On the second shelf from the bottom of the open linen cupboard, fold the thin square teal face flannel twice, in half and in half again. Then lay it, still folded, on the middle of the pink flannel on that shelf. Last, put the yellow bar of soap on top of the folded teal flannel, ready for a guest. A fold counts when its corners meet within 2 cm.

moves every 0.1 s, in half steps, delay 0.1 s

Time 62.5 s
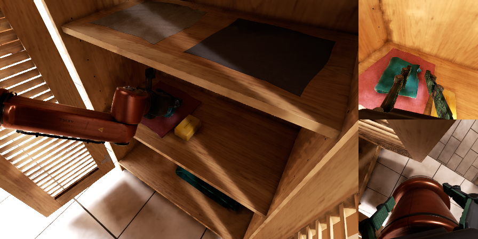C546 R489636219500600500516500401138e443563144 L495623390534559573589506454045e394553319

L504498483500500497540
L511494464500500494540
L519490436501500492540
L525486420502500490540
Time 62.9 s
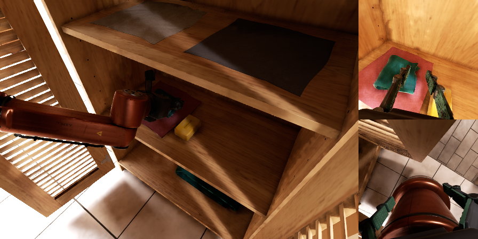C546 R489636219500600500516500401138e443563144 L497622385536558573589503454058e394554316

L529490411503502492534
L531496417503502495500
L531502426502502496500
L530504431502502496500e517516459
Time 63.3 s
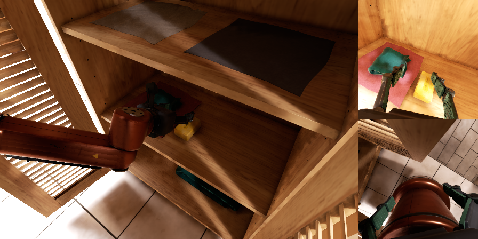C546 R489636219500600500516500401138e443563144 L502621369539555574588500453092e395557307

L522504446
L517504461
L509502479
hold
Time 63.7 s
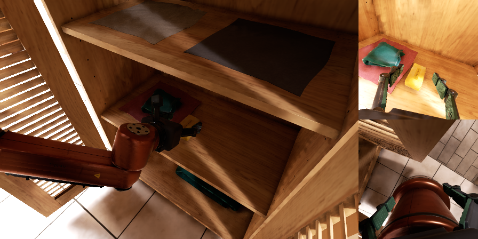C546 R489636219500600500516500401138e443563144 L506622361540554574588500453092e397559302

hold
hold
L495498518500500500460
L488496537500500500460
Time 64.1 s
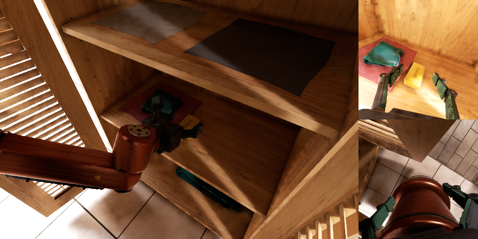C546 R489636219500600500516500401138e443563144 L506622361540554574588500453091e397559303

L477494568500498503460
L470494587498496504460
L470500593497494508462
L470506590498494510500
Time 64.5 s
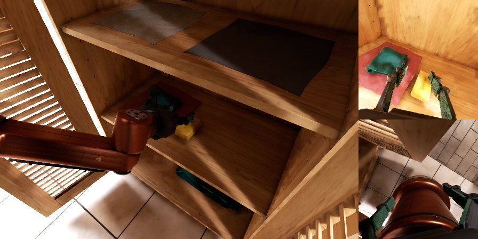C546 R489636219500600500516500401138e443563144 L501621376537556574589501455060e396556310

L475510580499494514500
L477514574500494516500
L486518560502496514500
L493522546502496511500
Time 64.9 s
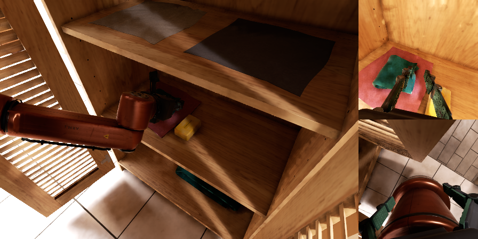C546 R489636219500600500516500401138e443563144 L497625391529559576590510458040e399555317

L501526531502498509500
L506526519501500507500
L502526509
L503524503
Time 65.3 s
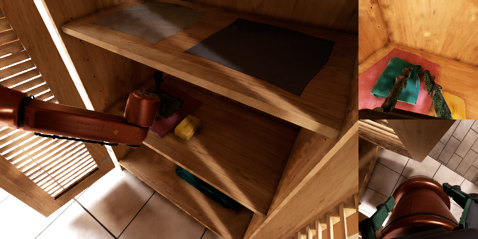C546 R489636219500600500516500401138e443563144 L497630394526559576590514458040e403555320

L500518500
L502514499
hold
hold
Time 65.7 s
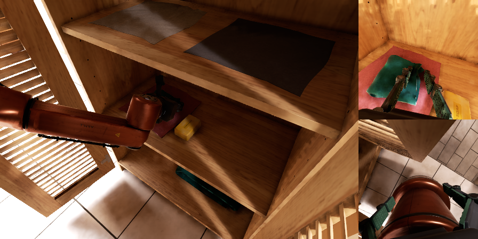C546 R489636219500600500516500401138e443563144 L497632394526559576590514458040e405556319

hold
L500500500500500500460
hold
hold
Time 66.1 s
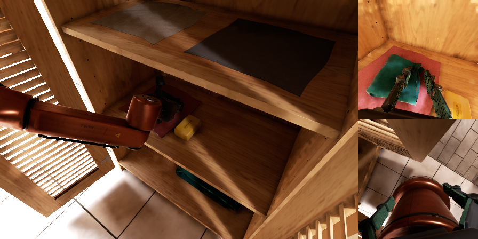C546 R489636219500600500516500401138e443563144 L497632394526559576590514458034e405556319

hold
hold
hold
hold
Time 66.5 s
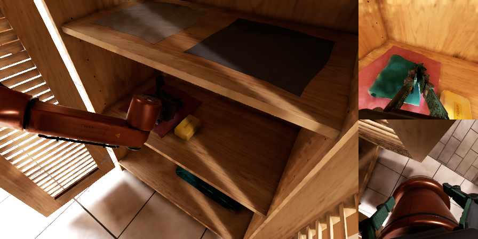C546 R489636219500600500516500401138e443563144 L497632394526559576590514458006e405556319

hold
hold
hold
L496492501
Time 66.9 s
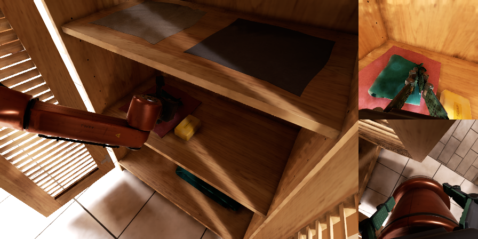C546 R489636219500600500516500401138e443563144 L497632394526559576590514458005e405556319

L494484502500498497500
L488472505502498493500
L482464507503498492500
L475462511502500490500
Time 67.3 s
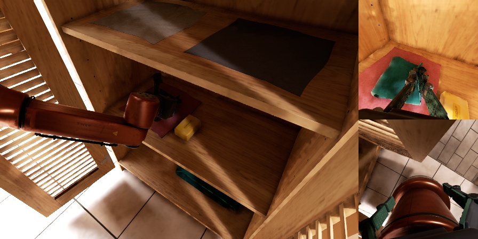C546 R489636219500600500516500401138e443563144 L495628395527558577590512459005e401555319

L472464514502500490500
L466470516501500489500e458488494
L465474517502498487500e458488491
L463480519501498486500e461488492
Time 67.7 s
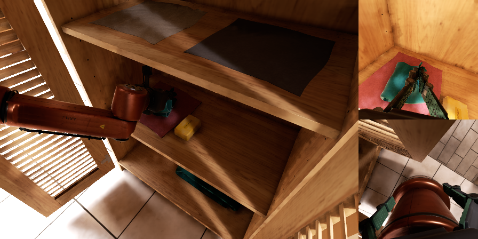C546 R489636219500600500516500401138e443563144 L490622398531556577591506459005e393552319

L463486519499498487500
L463492519498498489500
L466494516499500490500
L474496512501500492500
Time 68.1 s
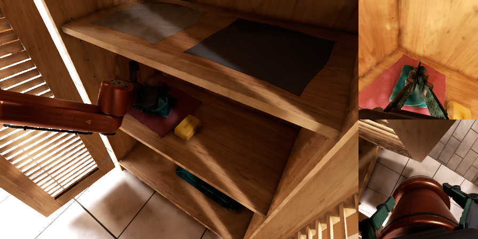C546 R489636219500600500516500401138e443563144 L483620401534554577592499460005e387549318

L481498509
L488498505
L494498502499498498500
L500498500
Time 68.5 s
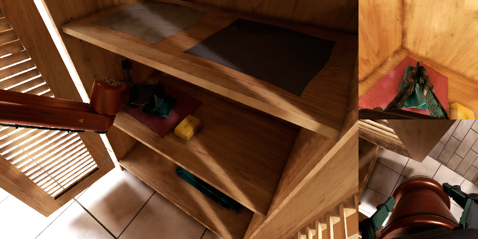C546 R489636219500600500516500401138e443563144 L480620403535553577592497461005e385549318

hold
hold
hold
L497494503503500500500
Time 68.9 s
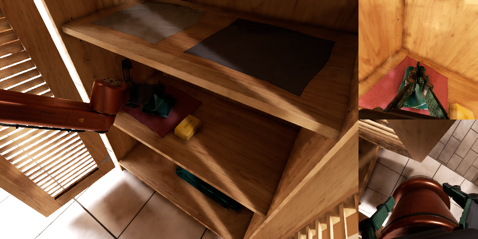C546 R489636219500600500516500401138e443563144 L480620403535553577592497461005e385549318

L493486504507500499500
L484476506513498499500
L478470506516496500500
L471472509517494501500
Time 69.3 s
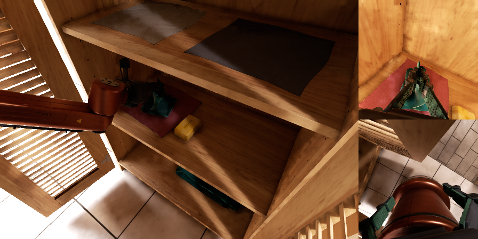C546 R489636219500600500516500401138e443563144 L478616403534548581592499462005e383549316

L466478513515494502500
L463490516511494504500
L462498517510496505500
L466502513507496505500
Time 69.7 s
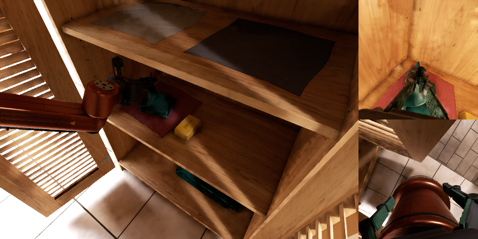C546 R489636219500600500516500401138e443563144 L472613406530542586594504465005e381548315

L477500510505496503500
L488500505
hold
hold
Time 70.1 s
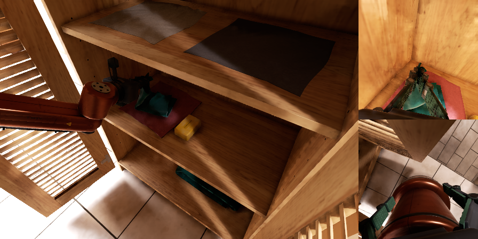C546 R489636219500600500516500401138e443563144 L468614407528541587594507466005e380548315

hold
hold
hold
L493502504500498500500
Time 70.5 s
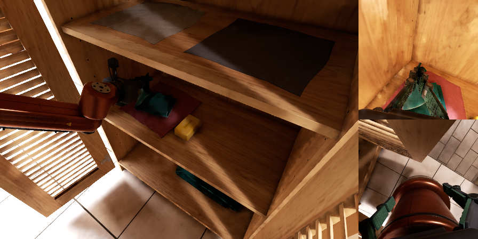C546 R489636219500600500516500401138e443563144 L468614407528541587594506466005e380548315

L485506507497496500500
L472512514496492498500
L465516517492490497500
L465522517490488495500
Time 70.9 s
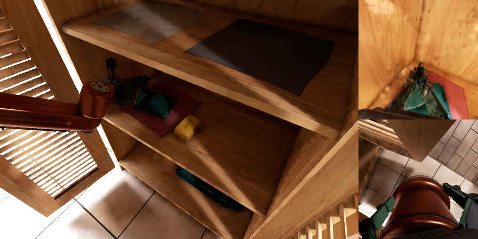C546 R489636219500600500516500401138e443563144 L464616410525543587595505470005e380547314

L472524517490488495500
L487526509490490498500
L503526503489494499500
L520522496487500501500
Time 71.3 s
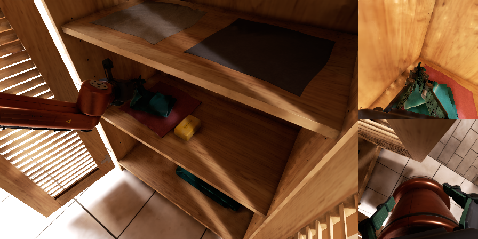C546 R489636219500600500516500401138e443563144 L461621412521549585597501475005e381548315

L530520492489504502500
L536520490490506506500
L536522490491506508500
L533522492492506509500
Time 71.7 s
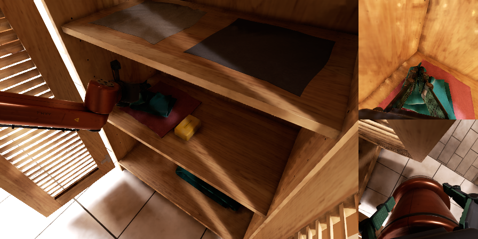C546 R489636219500600500516500401138e443563144 L468625410522555581596503472005e385549317

L532522491494506511500
L525518492495504510500
L518512493495504507525
L510506496
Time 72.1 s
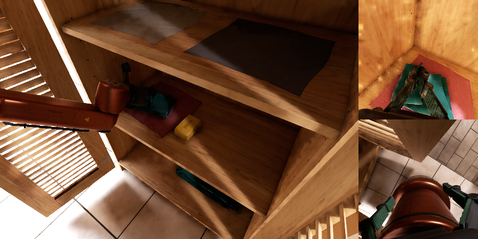C546 R489636219500600500516500401138e443563144 L472628409522558578595507469006e389550320

hold
hold
hold
hold
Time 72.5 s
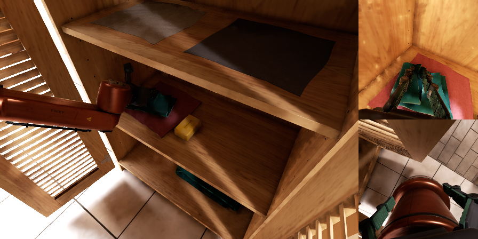C546 R489636219500600500516500401138e443563144 L473629409522559578595507468030e389550320

L500498500
L500490497
L502480496500500497500
L505470493500500494500
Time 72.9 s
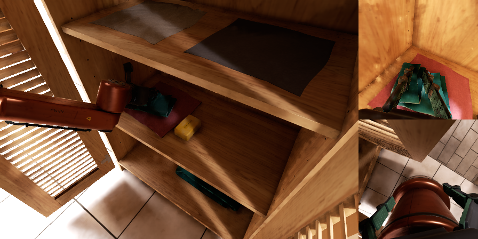C546 R489636219500600500516500401138e443563144 L473627408522559578595507468030e388549320

L511464488502500493500
L527470479500502494500
L540482470500504494500
L550492467499506496500
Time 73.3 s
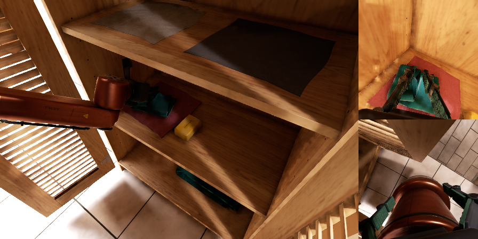C546 R489636219500600500516500401138e443563144 L477622405525558578594503467030e387549320

L552498465499506496500
L543498470499506496500
L531500478
L516500488
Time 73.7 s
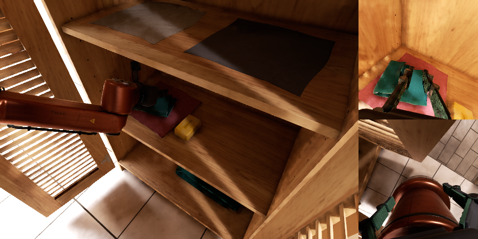C546 R489636219500600500516500401138e443563144 L485621399529557577593500464030e390551318

hold
hold
hold
L502504506500502500508
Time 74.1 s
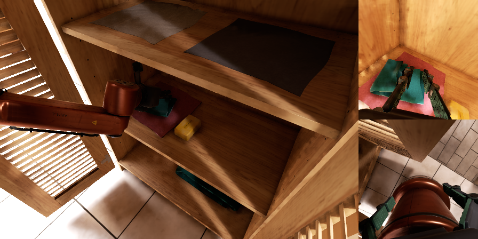C546 R489636219500600500516500401138e443563144 L486622399530557576593500464030e391551318

L508510512
L514520522497500500500
L518526527496500501500
L519530531496500501500
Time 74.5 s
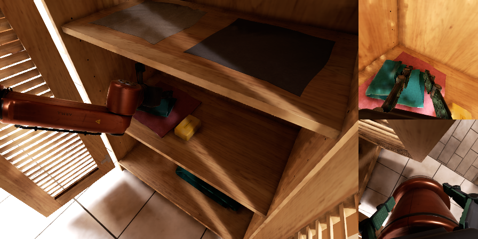C546 R489636219500600500516500401138e443563144 L488625402530558576593500463038e394552321

L521532530496500501500
L515530527
L513528521
L506522513
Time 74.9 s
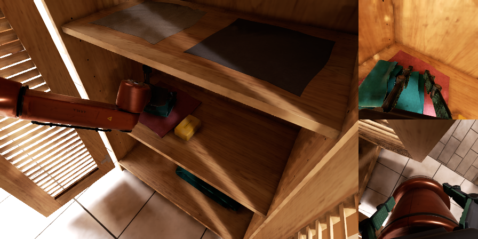C546 R489636219500600500516500401138e443563144 L491631407529560575593500463038e401553323

L504518507
L501512502
L502508499
hold
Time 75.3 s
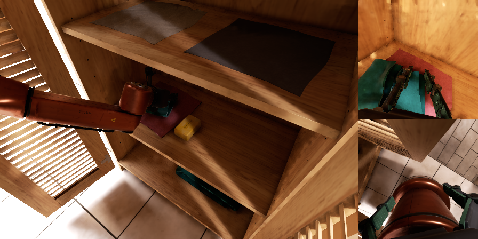C546 R489636219500600500516500401138e443563144 L492633408529560575593500463038e403554323

hold
hold
hold
hold
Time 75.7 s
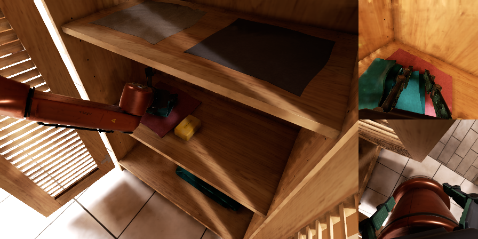C546 R489636219500600500516500401138e443563144 L492633408529560575593500463038e403554323

L496502501
L493502504498500501490
L488502505
L488500505500500500490
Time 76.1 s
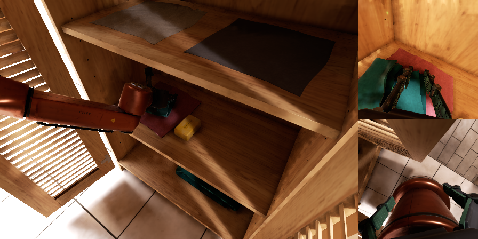C546 R489636219500600500516500401138e443563144 L490634409529560574593500463027e403553324

L488500505500500500490
L490500504500500500490
L488500505500500500490
L490500504
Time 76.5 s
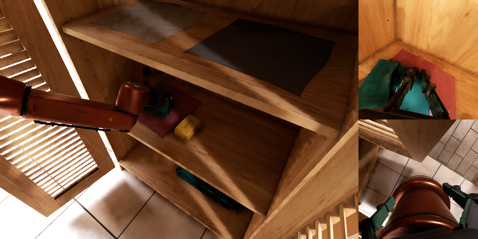C546 R489636219500600500516500401138e443563144 L489634409529560574593500463013e401553324

L494500502500500500497
L496500501500500500493
L500500500500500500505
L500500500500500500495
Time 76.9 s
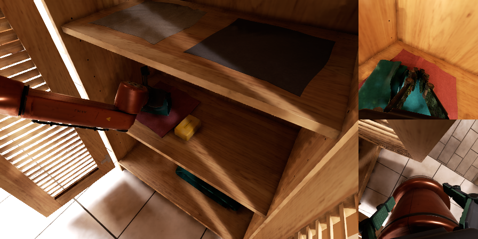C546 R489636219500600500516500401138e443563144 L488634410529560574593500463010e401553324

L500500500
L500500500500500500493
L500500500500500500492
L500500500500500500492
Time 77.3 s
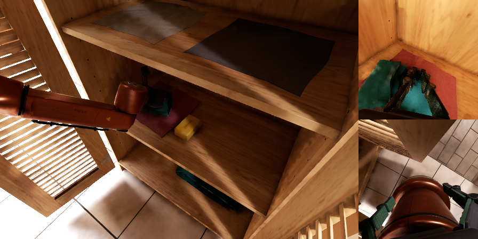C546 R489636219500600500516500401138e443563144 L488634410529560574593500463014e401553324

L500500500500500500492
L500500500500500500494
hold
hold
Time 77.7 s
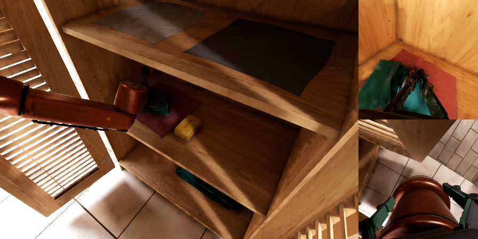C546 R489636219500600500516500401138e443563144 L488634410529560574593500463006e401553324

hold
hold
hold
hold
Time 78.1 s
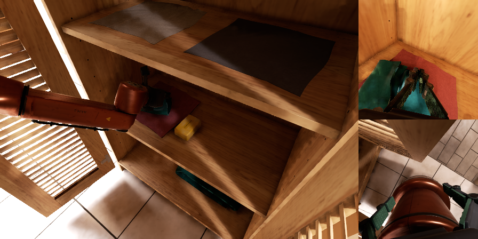C546 R489636219500600500516500401138e443563144 L488634410529560574593500463005e401553324

hold
L499500498500500500490
Le500502494
hold
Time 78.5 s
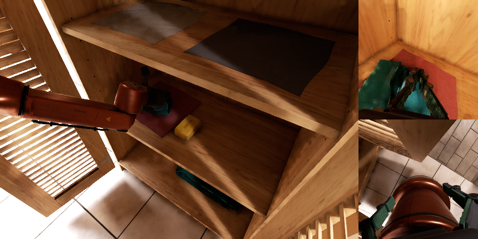C546 R489636219500600500516500401138e443563144 L488634410529560574593500463004e401553324

hold
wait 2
L501496502
L503492500
L504488499
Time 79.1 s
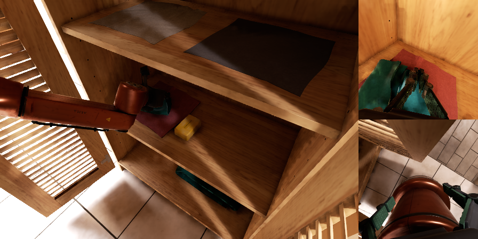C546 R489636219500600500516500401138e443563144 L488633410529560574593500463004e401553323

L503484497
L503484497
L502488499
L503494500
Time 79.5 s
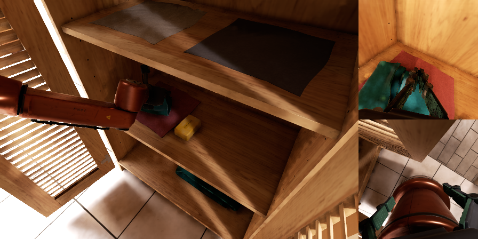C546 R489636219500600500516500401138e443563144 L489631409529560574593500463004e400552324

hold
hold
L500498500
hold
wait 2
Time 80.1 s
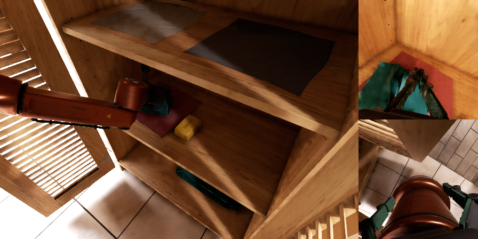C546 R489636219500600500516500401138e443563144 L489630410529560574593500463004e400552324

L502500499
L506502498
L509502495
L513504494
L513504494
L513504494
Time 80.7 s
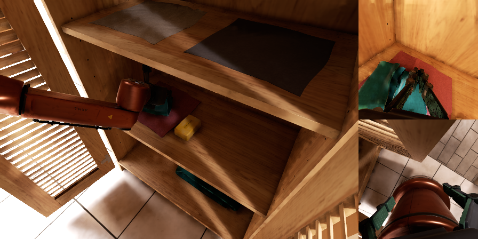C546 R489636219500600500516500401138e443563144 L491631409529560574593500463004e401553324

L512502495
L510502496500500500525
hold
hold
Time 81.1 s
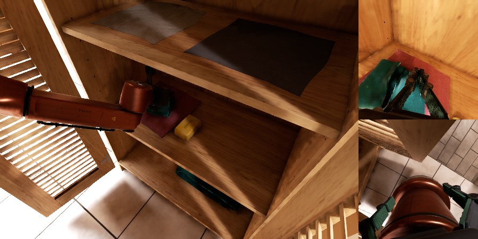C546 R489636219500600500516500401138e443563144 L493632408529560574593500463013e403554323

hold
hold
hold
L500498500
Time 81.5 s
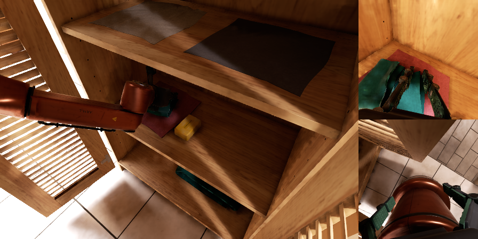C546 R489636219500600500516500401138e443563144 L493632408529560574593500463029e403553323

L499492498
L500484497
L501474492
L504468483500500500511
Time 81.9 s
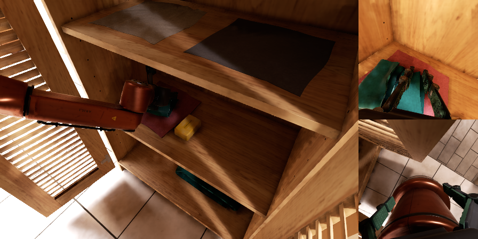C546 R489636219500600500516500401138e443563144 L493630408529560574593500463029e402553324

L506470468
L507476454502502499500
L510482441
L510482435503504497500
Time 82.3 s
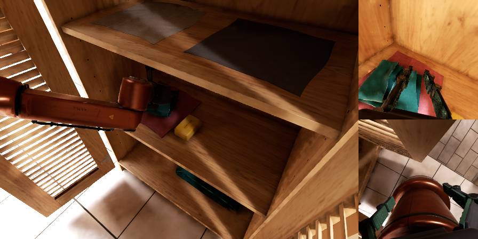C546 R489636219500600500516500401138e443563144 L494624400530560574593500462040e398553321

L510484435e486510462
L509486437504502499500
L509488450504502499500
L508492464
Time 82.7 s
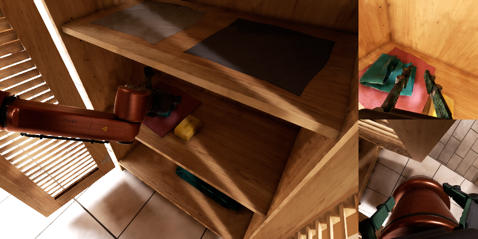C546 R489636219500600500516500401138e443563144 L496621388532558575592500461040e396555314

L503496482
hold
hold
hold
